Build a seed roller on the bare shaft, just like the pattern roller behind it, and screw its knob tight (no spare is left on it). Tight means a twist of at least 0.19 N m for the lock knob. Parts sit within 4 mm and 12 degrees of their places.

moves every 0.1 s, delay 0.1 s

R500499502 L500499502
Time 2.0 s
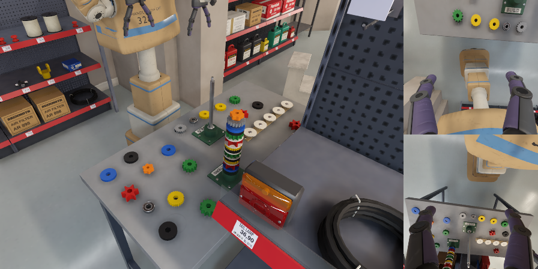C540 R434587530501600500561499580126t500426646i500574647e391515494 L497596559499600501438500421126t500575646i500426647e499514616

B502498499
B507495498
B515489495
B522483493
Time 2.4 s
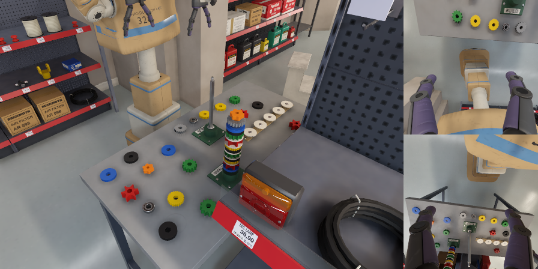C540 R434587529501600500561499579126t500426646i500574647e391515493 L498596557499600501438500422126t500575646i500426647e499514614

B529478491
B535474489
R498499500 B540470487
B543468487
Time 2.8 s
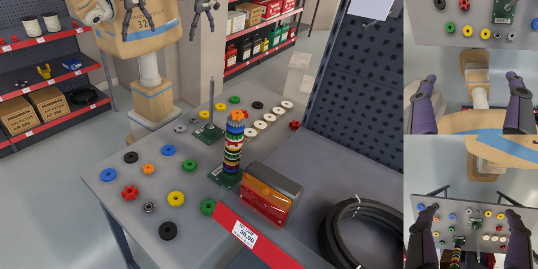C540 R437587515501600500563499578126t500426646i500574647e392515480 L501596542499600501436500423126t500575646i500426647e503514599

B544467486
B545466486
B544467486
B542468487
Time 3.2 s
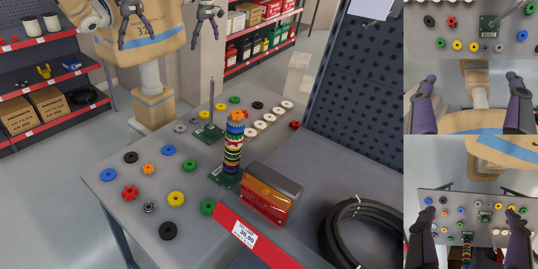C540 R439588490501600500566499575126t500426646i500574647e393515460 L504596514499600501433501426126t500575646i500426647e509514574

B537472488
B532476490
B526480491
B519486494
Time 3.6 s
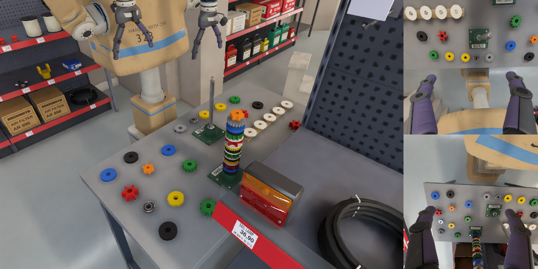C540 R440588471501600501569499573126t500426646i500574647e393515442 L506596493499600502430501428126t500575646i500426647e513514553

B512491496
hold
hold
hold
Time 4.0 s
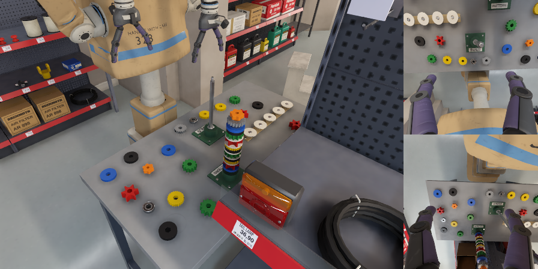C540 R440588467501600500569499572126t500426646i500574647e393514436 L506596487499600502430501429126t500575646i500426647e515513545

R502500500t500509500i500491500 L498501505500498501500t500491500i500510500
R505502496t500512500i500488500 L497502507499495501500t500488500i500512500
R508502495t500511500i500489500 L496504510499492502500t500489500i500511500
R509502495t500508499i500490499e505498503 L494504513499490503500t500492500i500511500
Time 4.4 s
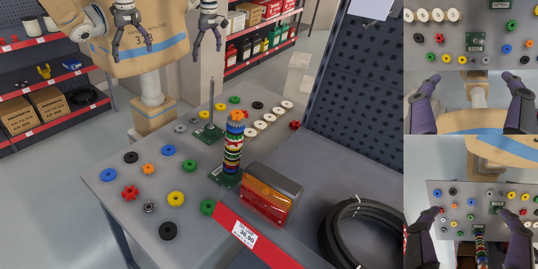C540 R441588466501600501569499572111t500436646i500564647e393515435 L505597489498600501433499426112t500565646i500436647e516514546

R510503495t500506500i500489500e503496505 L493505516499488504500t500494500i500511500
R511503494t500505500i500489500 L493506517498487504500t500495500i500511500
R512503493t500506500i500490500 L493507516498487504500t500494500i500511500
R514505491t500507500i500496500 L493508514499486504500t500493500i500511500
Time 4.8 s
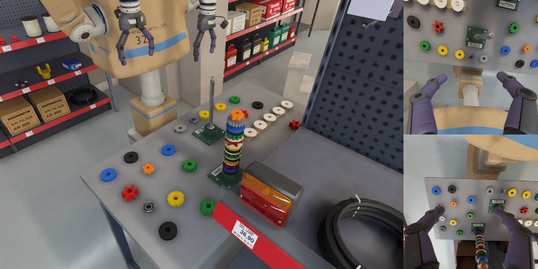C540 R446590463500600501569499572091t500443646i500551647e395514437 L502600495493600498447495415091t500557646i500449647e523515550

R515506490499499499500t500508500i500496500 L493509511499486504500t500492500i500511500
R516505489499498498500t500498500i500496500 L494510509499486504500t500492500i500510500
R516505489499496497500t500505501i500483499 L495511508498486504500t500492500i500505500
R517506489499495497500t500502500i500499500 L496512507498486504500t500492500i500504500
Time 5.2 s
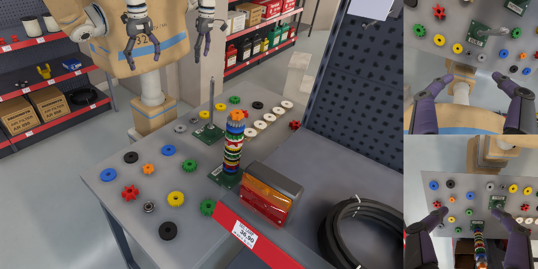C540 R452592458502600500568499574080t500448646i500545647e400515436 L500604499489599494465491407069t500547646i500461647e530519553

R517508489498494496500t500505500 L495512506498486504500t500492500
R517509489498494496500t500502499 L496512505499485504500t500502500i500503500
R515510489498493495500i500504500e505505497 L496511504499486504500t500496499i500511498
R514511490498493495500 L496512504498486504500i500501500
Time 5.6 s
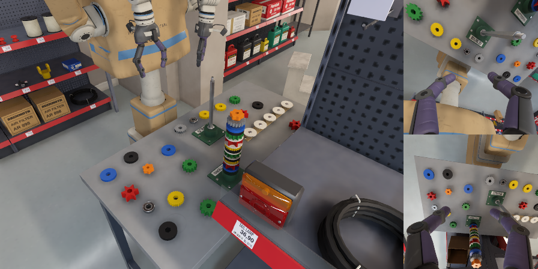C540 R460596453506600499561497579074t500454646i500545647e404518434 L498609500485598489486487402061t500542647i500464647e536523554

R512513491498493495500 L496512504498486504500t500492499i500506499
R511515492498492495500 L497512503498486504500t500498500i500495500
R509516493498492495500 L497511502498486504500i500496500
R507517494498492494500 L497511502498485504500
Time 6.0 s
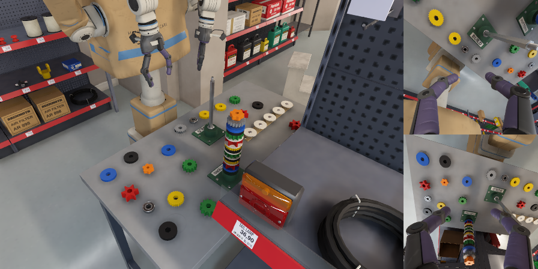C540 R465602448513599498552495585075t500454646i500546647e405521432 L497615501482597484507485401051t500535646i500468646e540527554

R505517496498493495500 L497511502498485504500e507508500
R504517497498493495500 L497511502498486504500
R502517498498493495500 L497511502499486504500
R502518498498492495500 L498512502499486504500
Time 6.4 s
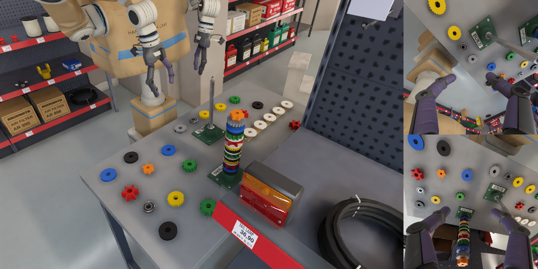C540 R468610446520598497542494591075t500454646i500546647e406525428 L496620501481595477528483405055t500536646i500465646e543531554

R501517498498493495500 L498511501498486504500
R500518499499493495500 L497512501498486504500
R499517500499493495500 L497512501498486504500
R498518500498492495500 L497511501498486503500
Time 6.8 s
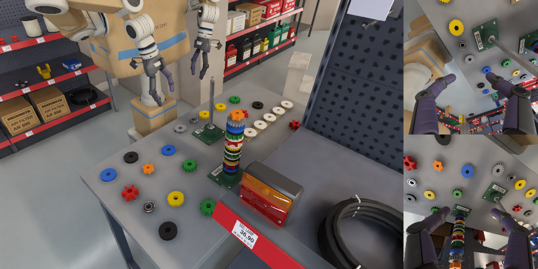C540 R469618445527596498532493595075t500454646i500546647e405531424 L495625501480594472548484414055t500536646i500464646e545536553

R498518501498492495500 L497511501498486503500
R497519502498492495500 L497511501498485504500
R497518502498493495500 L497512501498486504500
R497519501498493496500 L497511502498486504500e500508494
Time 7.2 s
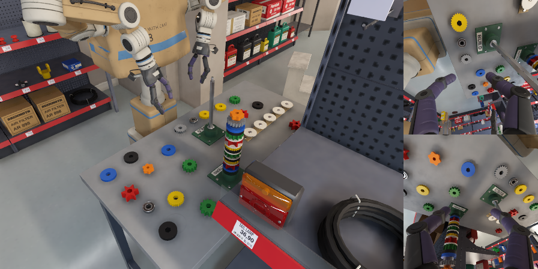C540 R468626445533594499520494598075t500454646i500546647e404537420 L494630500482592465565485426055t500536646i500464646e546540551

R496519501499493496500 L497512501498486504500
R495519501499493495500 L497512501499486504500
R495519501498493495500 L497512501499486504500
R496520502498492495500 L497512501498485504500
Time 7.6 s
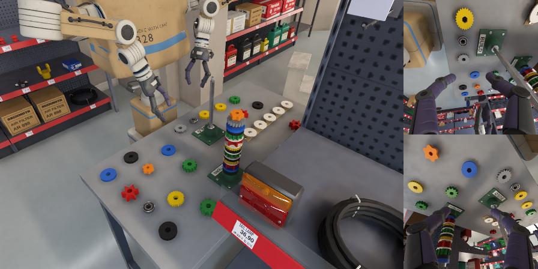C540 R467634445539592500510495599075t500454646i500546647e401545416 L493635500484590460579488441055t500536646i500464646e546543548

R497520502498492496500 L497513501498485504500
R497521502498493496500 L497513501498486503500
R496519501499494496500 L497514501498486503500
R496517501499495496500 L496514500498486504500
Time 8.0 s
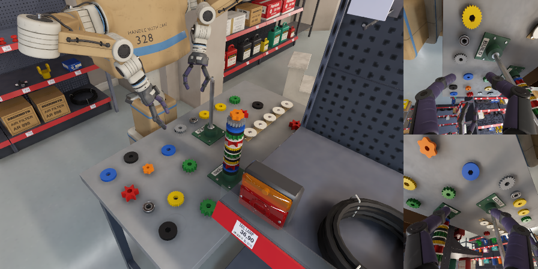C540 R466643445544590503499498600075t500454646i500546647e398554413 L492641499489589455591491459055t500536646i500464646e545548543

R497515502499495496500 L496515500498486504500
R498515503499496497500 L496515500498485504500
R498513502499496498500 L497515501498486503500
R498511502499497498500 L497515501498487503500
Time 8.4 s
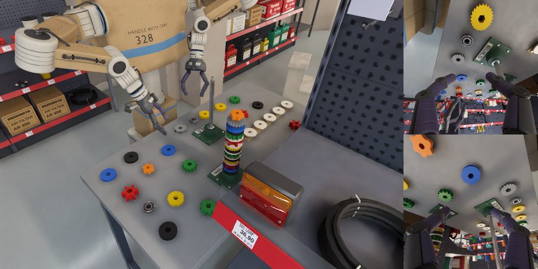C540 R465649446548588504493499600075t500454646i500546647e393563411 L491647499492587452597495476055t500536646i500464646e541554537

R499509502499498498500 L497514501499489503500e491512488
R499507502500498498500 L498512501499491503500
R499506502 L498509502499493502500
R499504502500499499500 L498507502499495501500
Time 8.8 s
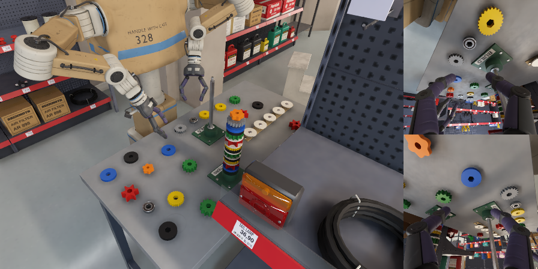C540 R464654446550587506489500599075t500454646i500546647e391567411 L490654498497586449600500493055t500536646i500464646e537560531

R499502502
hold
hold
hold
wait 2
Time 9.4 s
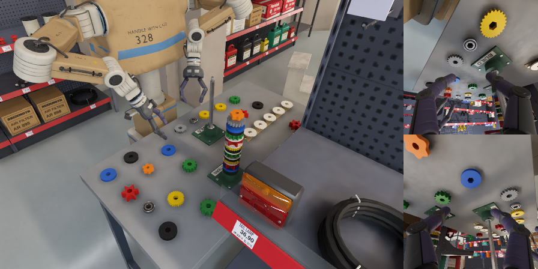C540 R464655446550586506488500599075t500454646i500546647e390569411 L490655498498586449600500496055t500536646i500464646e536562529

R500497502 L499498502
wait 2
R500498502
hold
R500499502
R500504502e496516500 L499504502e506516504
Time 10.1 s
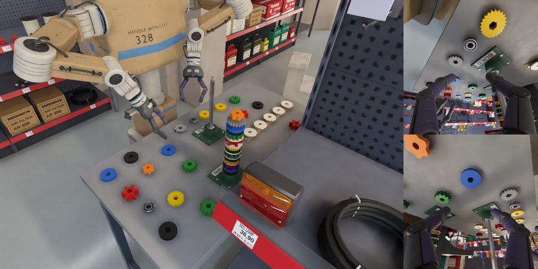C540 R464655446550586506488500599075t500454646i500546647e390569411 L490655498498586449600500496055t500536646i500464646e536562529

R500512502e490537501 L499512502e511535508
R499520501e488551502 L500520502e513549510
R500523501e490554504 L500523501e511552510
R500523501e492552504 L500523502e508550509
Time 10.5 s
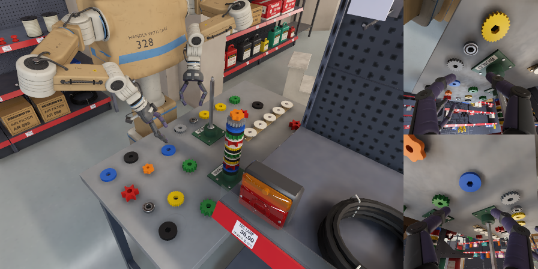C540 R464661446550586506488500599075t500454646i500546647e387581411 L490661498498586449600500496055t500536646i500464646e539573532

R500516501e495543504 L500516502e505539506
R500509501e496533505 L500509502e504530506
hold
R500498502
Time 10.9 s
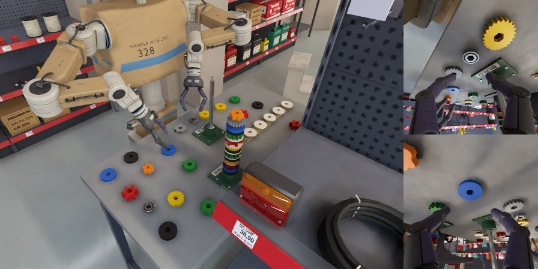C540 R464667446550586506488500599075t500454646i500546647e384599413 L490667498498586449600500496055t500536646i500464646e541590534

hold
hold
L499505501
L499511500500499500500e501510503
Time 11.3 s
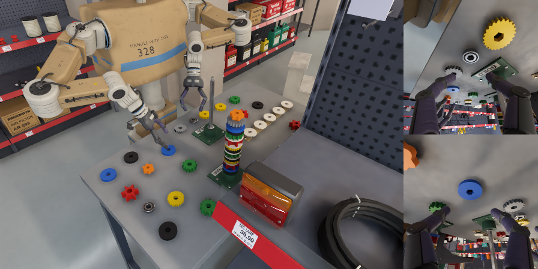C540 R464668446550586506488500599075t500454646i500546647e384600414 L490667498498586448600500496055t500536646i500464646e541591534

L500516500e501510504
L499518500500499500500
L499519501
L500518501
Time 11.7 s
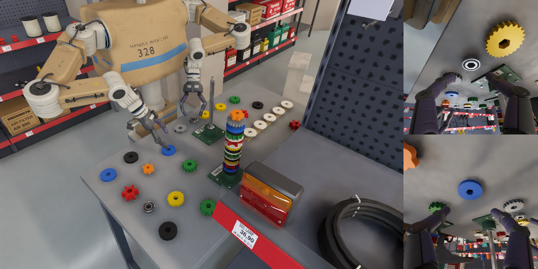C540 R464668446550586506488500599075t500454646i500546647e384600413 L489675498499586449600500497055t500536646i500464646e541595535

L500515501
L499511501e504517514
L499505501
hold
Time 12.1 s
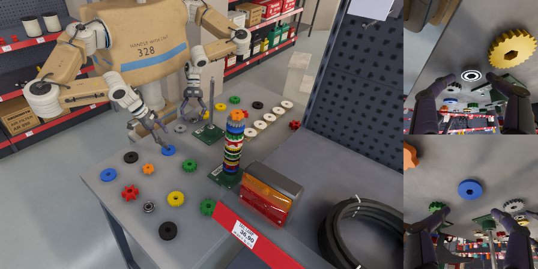C540 R464667446550586506488500599075t500454646i500546647e384600413 L490681497499586449600500497055t500536646i500464646e542603540

L500499502
hold
hold
L499499502t500494500i500506500
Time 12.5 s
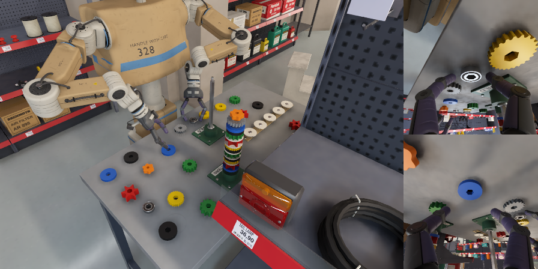C540 R464668446550586506488500599075t500454646i500546647e384600414 L490681497499586449600500497055t500536646i500464646e543604541

L499500502t500488500i500512500
Lt500488500i500512500
Lt500495499i500508499
L500499501t500489496i500519494
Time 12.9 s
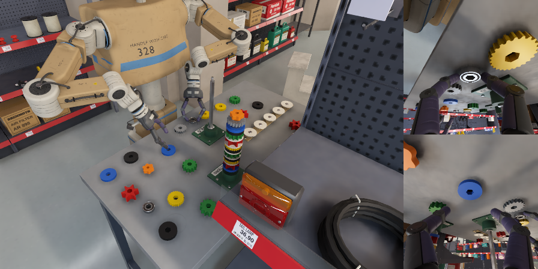C540 R464668446550586506488500599075t500454646i500546647e384600414 L489682497499586449600500497037t500526646i500473647e543605541

Lt500481493i500531488
Lt500485495i500523492
Lt500492498i500512497
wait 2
L500491501
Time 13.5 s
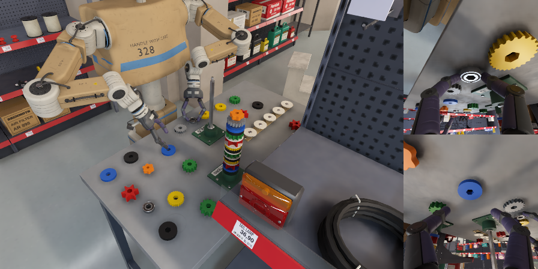C540 R464668446550586506488500599075t500454646i500546647e384600414 L490682497499586449600500497035t500526645i500475646e543605541

L500482501
L500472501t500490497i500513496e496471483
L500465500e493453477
L501459498500498500500t500488497i500516495e488436477
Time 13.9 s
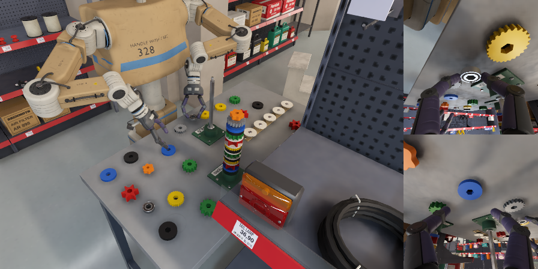C540 R464668446550586506488500599075t500454646i500546647e384600414 L490677497498586449600500497035t500526645i500475646e542598538

R500498501 L503454497501496500500t500486496i500519494e486426483
L504451497501495499500t500484495i500522492e485426493
L504450497500494500500t500483494i500525491
L504450497500494500500t500482493i500527489
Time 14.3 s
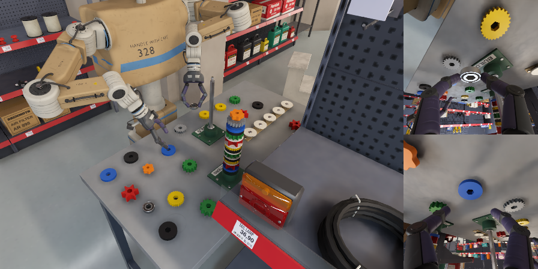C540 R464667446550586506488500599075t500454646i500546647e384600413 L491658496501586449600500501034t500525645i500475646e536571530

L504450497500494500500t500482494i500526490
L504449496500493500500t500483494
L503450496500493500500
L503450495500493500500e495462525
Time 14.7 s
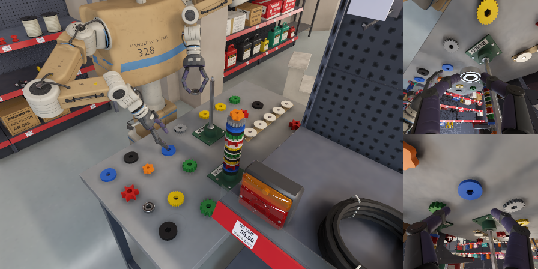C540 R464668446550586506488500599075t500454646i500546647e384600413 L493638494505586449599500511034t500525645i500475646e533551536

L503450495500493500500
L504450495500494500500e491464530
L506451493500494500500
L512457486500495500500e496481522
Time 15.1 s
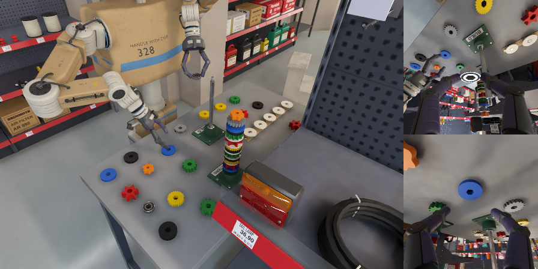C540 R464668446550586506488500599075t500454646i500546647e384600414 L495618491511586450598500520034t500525645i500475646e530535547

L519465478500495500500
L524479472500497500500
L526491470
L524500474
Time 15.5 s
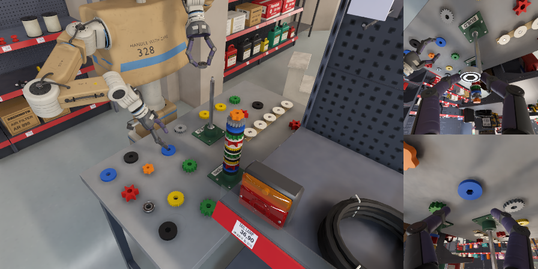C540 R464668446550586506488500599075t500454646i500546647e384600414 L501604483513586451596500526034t500525645i500475646e530530553

L519504481
L510508490
L504510497
L500507501
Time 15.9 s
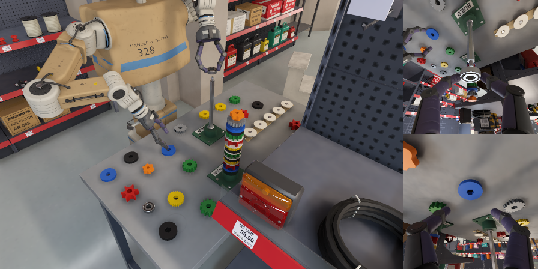C540 R464668446550586506488500599075t500454646i500546647e384600413 L509606473513586451596500527034t500525645i500475646e532535549

hold
hold
hold
L500500502500499500500
L501502501
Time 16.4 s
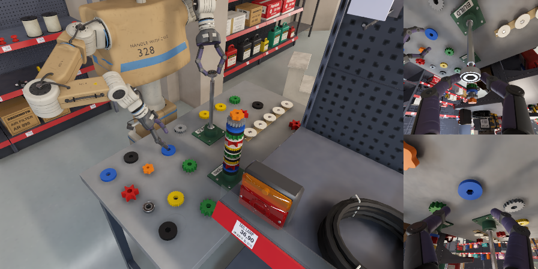C540 R464668446550586506488500599075t500454646i500546647e384600414 L509608473514586451596500526034t500525645i500475646e532536548

L501503501500499500500
L501504502
L500504502
L500503502
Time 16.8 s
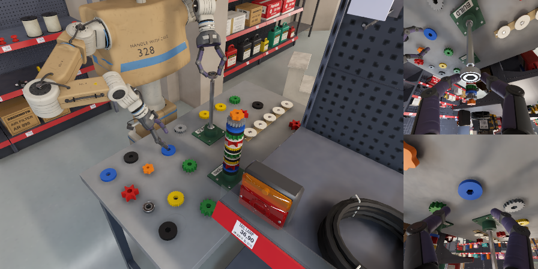C540 R464668446550586506488500599075t500454646i500546647e384600413 L510610473514586451596500528034t500525645i500475646e533537548

L499503502
L499503502
L500504502
L500504502
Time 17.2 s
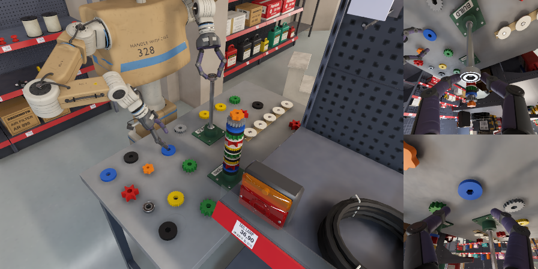C540 R464668446550586506488500599075t500454646i500546647e384600413 L510612473514586451596500528034t500525645i500475646e533538547

L500503502e500501499
L500503502
L500503502
L500504502
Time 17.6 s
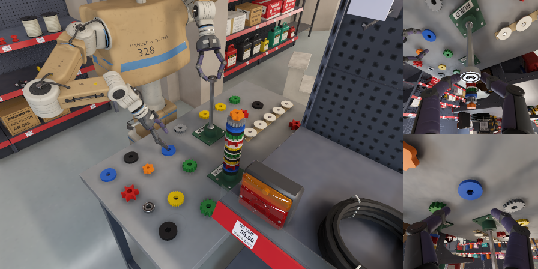C540 R464668446550586506488500599075t500454646i500546647e384600413 L510614473514586451596500528034t500525645i500475646e533538546

L500504501
L500504501
L499503502
L499503503
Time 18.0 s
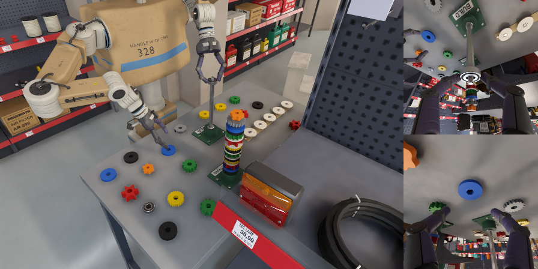C540 R464668446550586506488500599075t500454646i500546647e384600413 L510616473514586451596500528034t500525645i500475646e533539546

L500502502
hold
hold
L500499502
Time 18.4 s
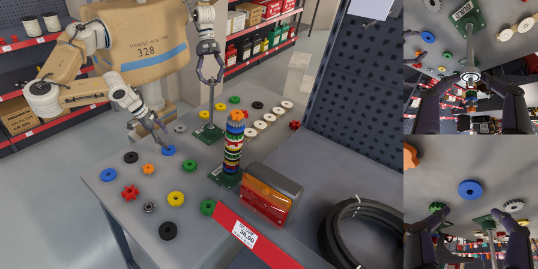C540 R464668446550586506488500599075t500454646i500546647e384600413 L510617473514586451596500528034t500525645i500475646e534540545

hold
L500502502
L500507502
L499513502
L499519502
L500524502
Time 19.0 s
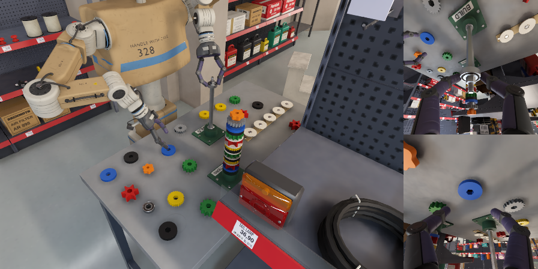C540 R464668446550586506488500599075t500454646i500546647e384600413 L510620473514586451596500528034t500525645i500475646e534542544

L500527502
L500528502e503516490
L500527502
L500527502
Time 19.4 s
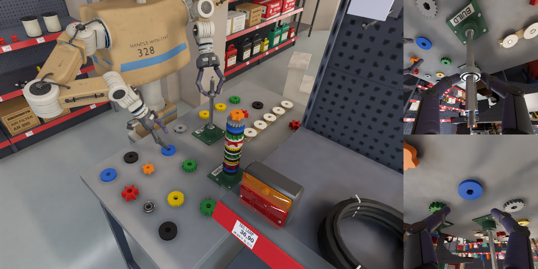C540 R464668446550586506488500599075t500454646i500546647e384600413 L510631473514586451596500528034t500525645i500475646e535548540

L499527502
L500527502
L500527502
L500527502
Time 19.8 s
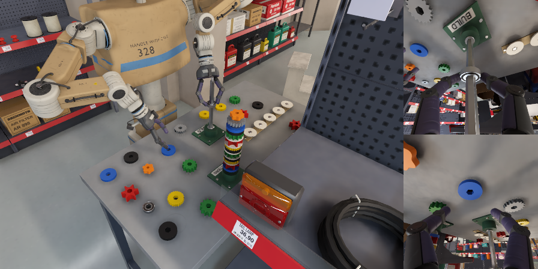C540 R464668446550586506488500599075t500454646i500546647e384600413 L510643473514586451596500528034t500525645i500475646e536556536

L500527502
L500527502e501520493
L500528502
L499525502
